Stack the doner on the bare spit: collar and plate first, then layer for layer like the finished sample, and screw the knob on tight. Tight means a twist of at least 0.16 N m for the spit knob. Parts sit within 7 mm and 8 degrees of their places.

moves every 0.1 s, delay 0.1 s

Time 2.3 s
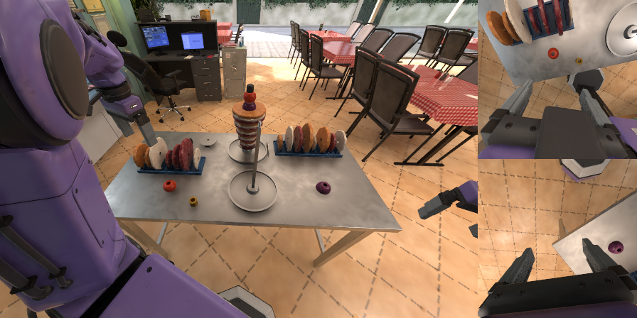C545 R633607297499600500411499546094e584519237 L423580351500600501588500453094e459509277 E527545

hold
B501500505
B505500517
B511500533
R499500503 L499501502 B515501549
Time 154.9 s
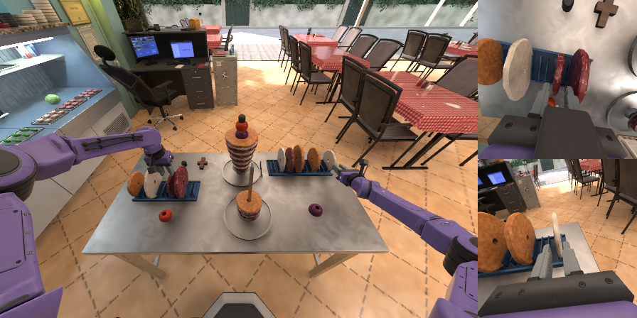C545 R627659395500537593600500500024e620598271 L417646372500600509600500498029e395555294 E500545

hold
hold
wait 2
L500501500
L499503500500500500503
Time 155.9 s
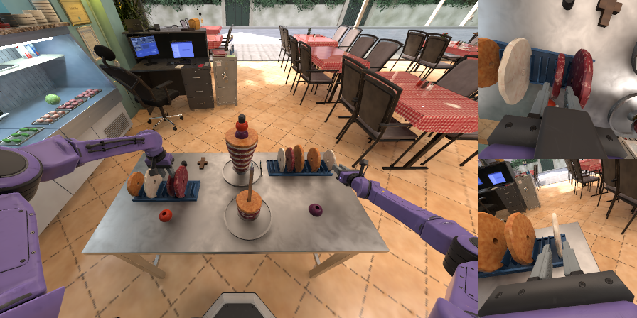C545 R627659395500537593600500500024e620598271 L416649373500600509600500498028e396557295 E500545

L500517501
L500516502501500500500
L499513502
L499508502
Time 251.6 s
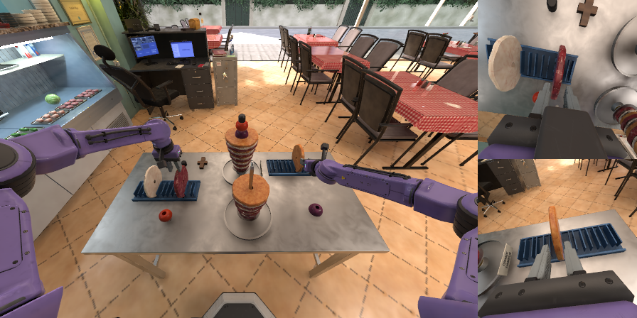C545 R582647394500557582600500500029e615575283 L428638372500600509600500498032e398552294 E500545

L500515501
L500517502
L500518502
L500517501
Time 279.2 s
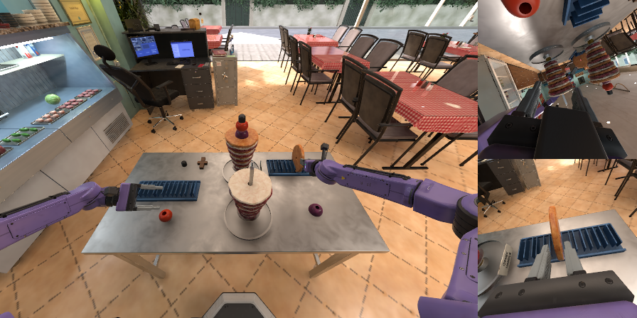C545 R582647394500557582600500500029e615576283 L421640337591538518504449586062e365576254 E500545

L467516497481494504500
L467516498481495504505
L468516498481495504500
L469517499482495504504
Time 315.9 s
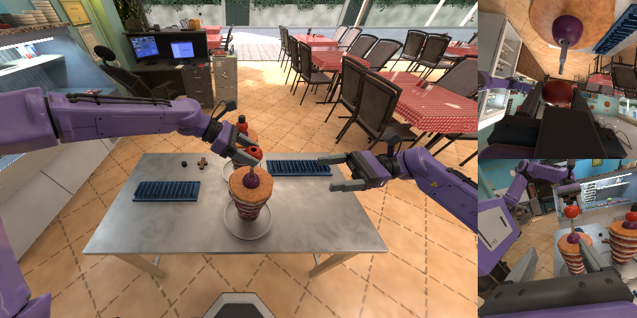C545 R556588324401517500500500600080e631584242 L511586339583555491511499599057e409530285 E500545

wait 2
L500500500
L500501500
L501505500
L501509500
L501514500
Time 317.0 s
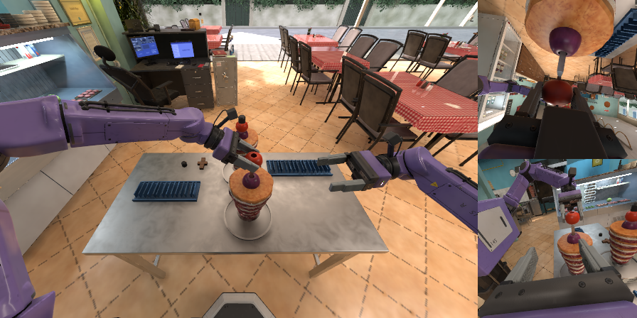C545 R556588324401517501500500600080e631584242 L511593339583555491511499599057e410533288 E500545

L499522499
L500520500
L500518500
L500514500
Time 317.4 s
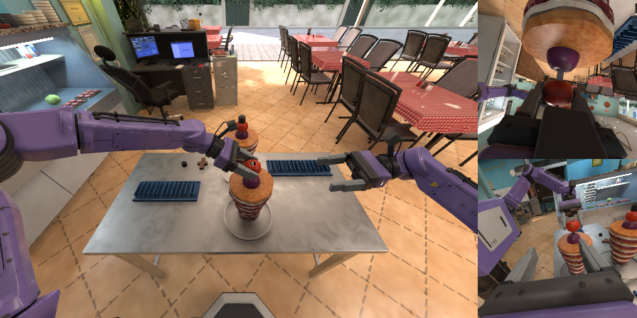C545 R556588324401517501500500600080e631584242 L511602339583555491511499599057e409536291 E500545

L500510500
L500505500
L500503500
hold
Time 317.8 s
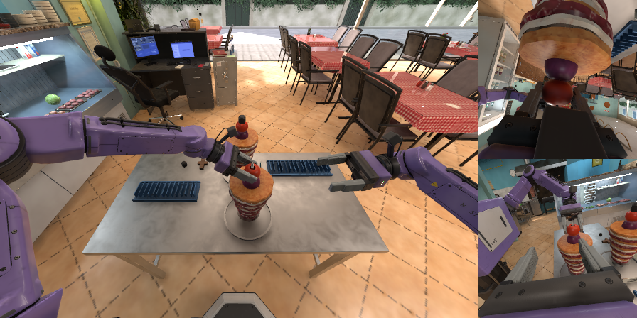C545 R556588324401517500500500600080e631584242 L511606339583555491511498599057e409538292 E500545

hold
L500501500500500501515
hold
hold
hold
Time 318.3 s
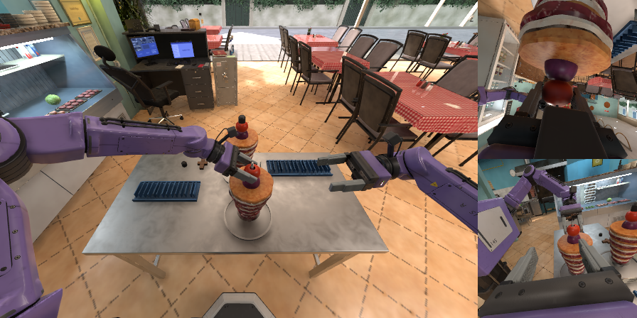C545 R556588324401517500500500600080e631584242 L511606339583555492511498599057e410538292 E500545

hold
hold
hold
hold
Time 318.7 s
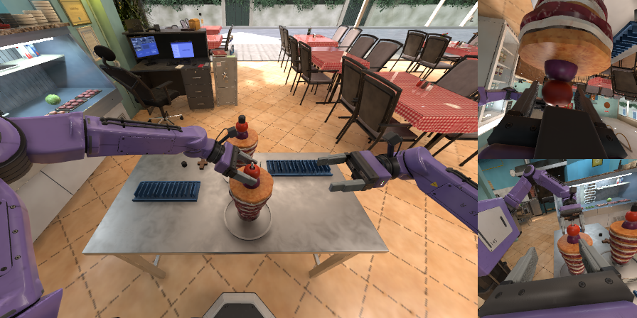C545 R556588324401517500500500600080e631584242 L511606339583555491511499599072e410538292 E500545

hold
hold
L499499500500500500505
L497498501
L493495501
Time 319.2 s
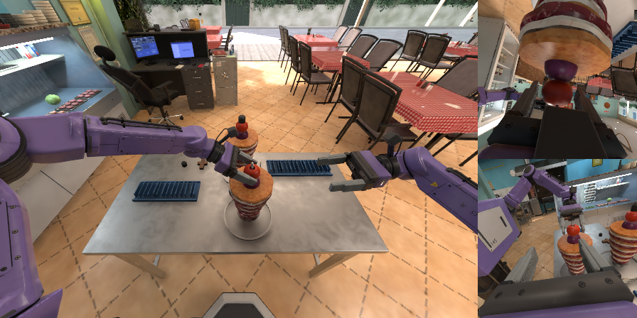C545 R556588324401517500500500600080e631584242 L511606339583555491511499599077e410538292 E500545

L486492501
L480489501e485499490
L475486501
L473487502500500500497
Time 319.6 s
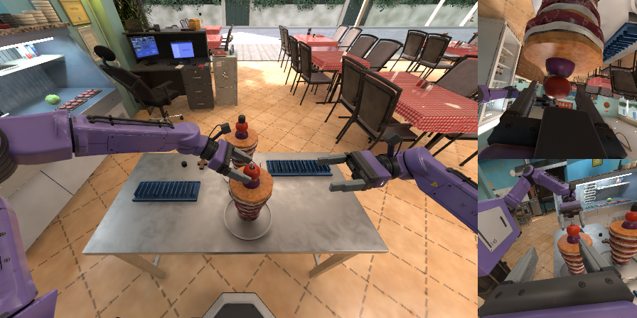C545 R556588324401517500500500600080e631583242 L505603340583555492511498599077e406537290 E500545

L470490504500501501500
L467499507501501505500
L462509511502502510500
L458520515502502514495
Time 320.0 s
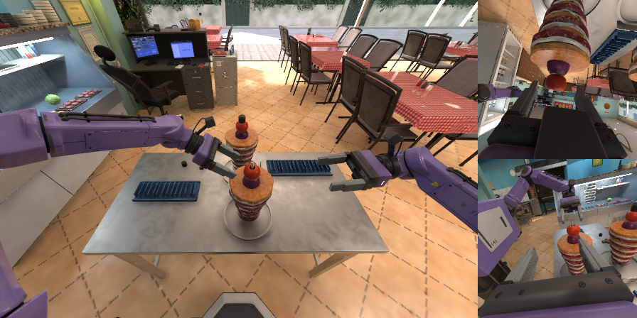C545 R556587324401517500500500600080e631584242 L494600342581558492512498599074e401536285 E500545

L454528518503503517500
L451533520503503518497
L450535520503503519500
L450535520503503519497
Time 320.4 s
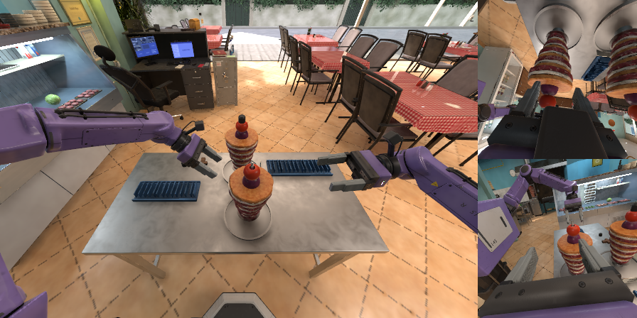C545 R556587324401517501500500600080e631584242 L476610349567574492516497599066e402535285 E500545

L451534519504503519500
L452533520504503519497
L452532521504503519500e512506512
L451532521504503519497e512508514
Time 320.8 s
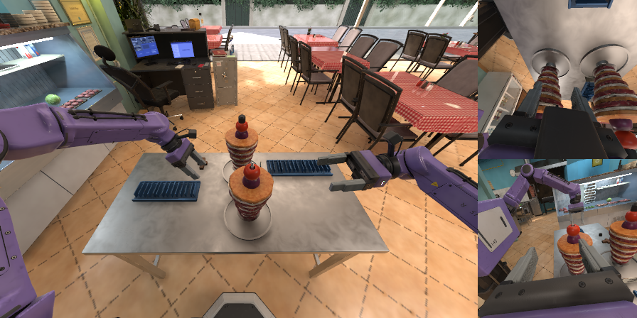C545 R556587324401517501501500600080e631584242 L458623356548588493520497598060e407535288 E500545

L450533520504503519500e512509514
L449533520504503520497e513510515
L450533521504503520500
L453533521503503518500
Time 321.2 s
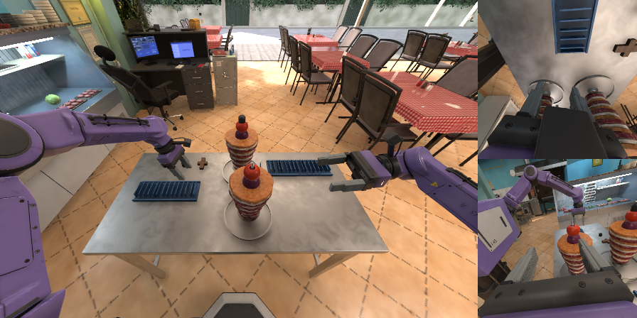C545 R556588324401517501501500600080e631584242 L439635364525597496525498597054e411539293 E500545

L457534519503502515500
L462535518503502512500
L467536516503502509500
L473535514502502507503
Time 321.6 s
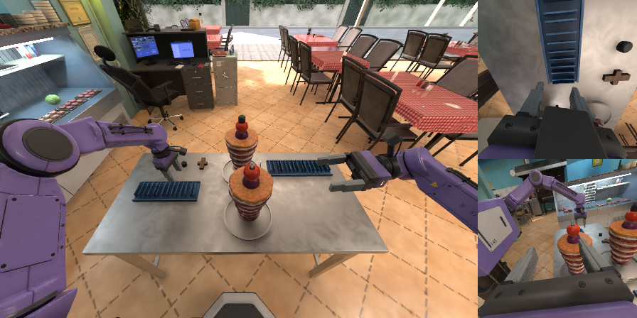C545 R556588324401517501501500600080e631584242 L423647371507600498528500596054e414546299 E500545

L476533513502501506500
L481526510502500505496
L488517506
L494509503501500502500
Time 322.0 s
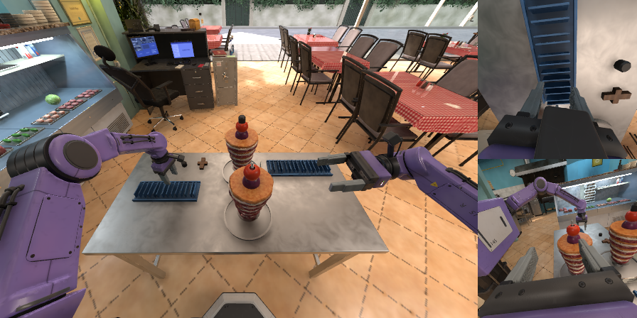C545 R556588324401517501501500600080e631584242 L415658375500600500529500596052e415556304 E500545

hold
hold
hold
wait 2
B504500500
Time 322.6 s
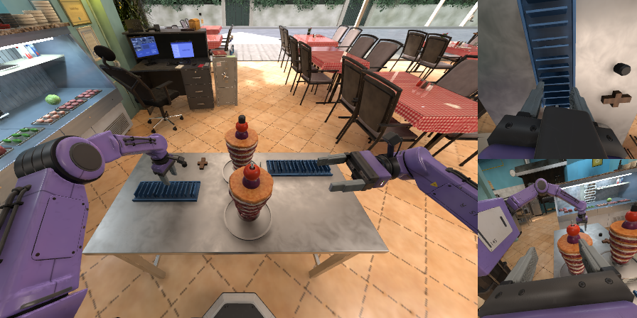C545 R556588324401517500500500600080e631584242 L414660376499600500529500596052e416558305 E500545

B514500500
B528500501
B542500502
B552500503
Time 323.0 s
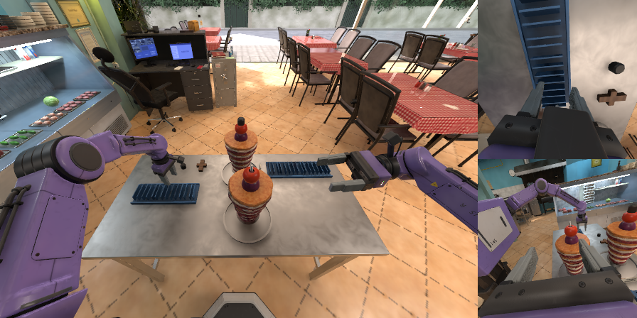C544 R556587324401517501501499600080e631584245 L414659377499600501529499596052e416558307 E500545

B558500503
B560501502
B557501501
B550500500
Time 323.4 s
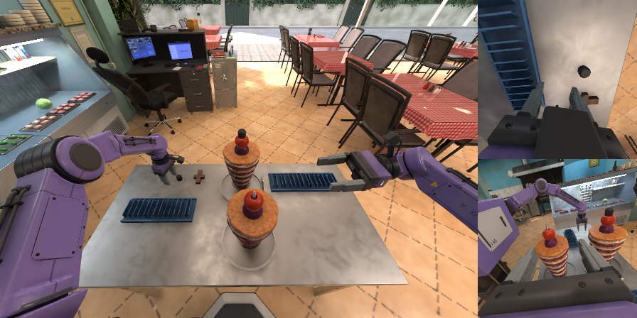C545 R556588324401517500500500600080e631584242 L414660375499600500529500596052e416558304 E500545

B538500498
B524500500
B510500501
hold
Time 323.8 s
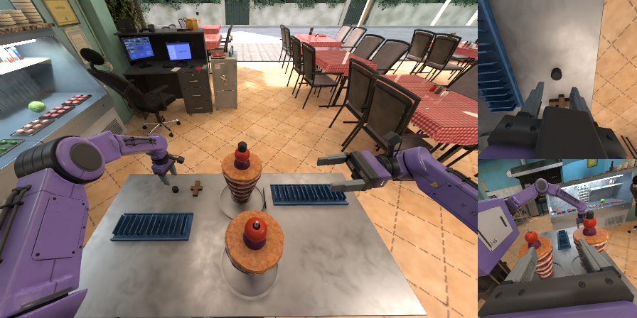C545 R556588323401517500500500600080e631583240 L414661375499600500529500596052e416558303 E500545

hold
hold
hold
hold
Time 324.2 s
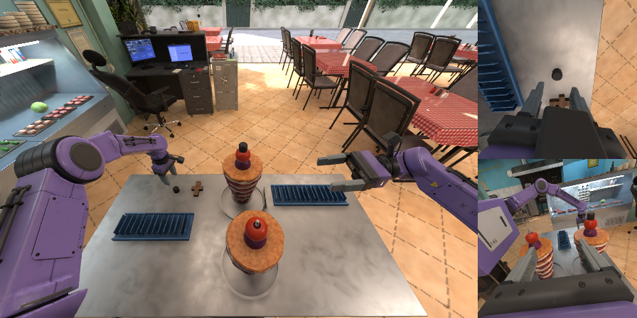C545 R556588324401517501500500600080e631584243 L414660376499600501529500596052e416558306 E500545

hold
hold
hold
hold
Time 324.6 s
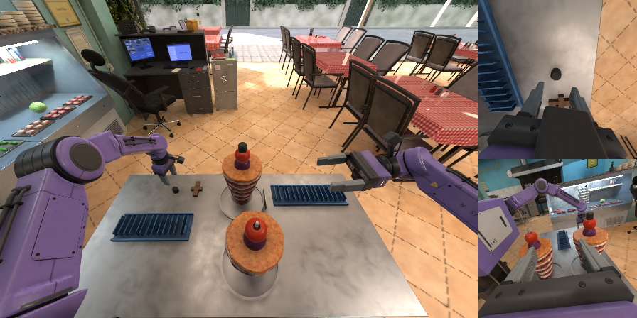C545 R556588324401517500500500600080e631584242 L414660376499600500529500596052e416558305 E500545

R500500501
hold
L500501500
L500503499500500500503
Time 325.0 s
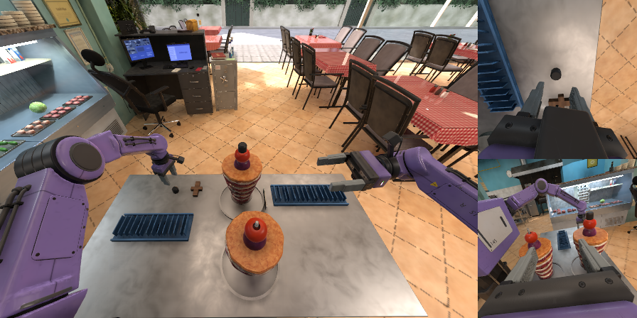C545 R556588324401517500500500600080e631583242 L414660376499600500529500596052e416558304 E500545

L500509499
L499517498500500500495
L499524498
L500529498500500500497
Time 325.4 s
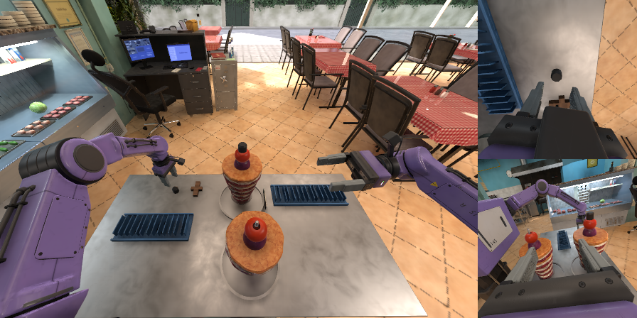C545 R556588324401517501500500600080e631584242 L414662375499600500529500596053e416560305 E500545

L500529499
L500528499
L500525500
L500521500501500500497
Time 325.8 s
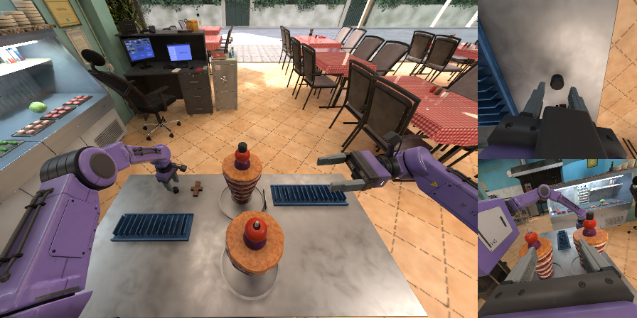C545 R556588324401517501500500600080e631584242 L413674375499600500529500596047e417567307 E500545

L500518500
L500515500
L501512500
L501508500
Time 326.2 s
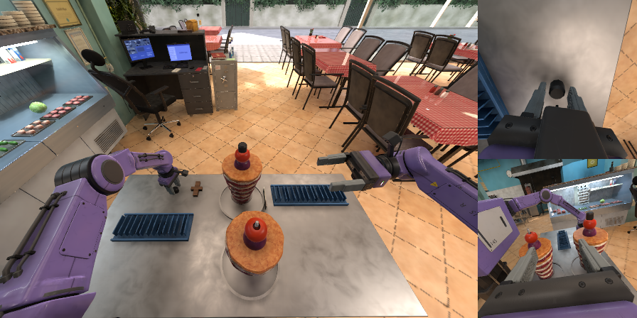C545 R556588324401517501500500600080e631584242 L413681375499600500529500596044e417573308 E500545

hold
hold
L499500499500500500495
hold
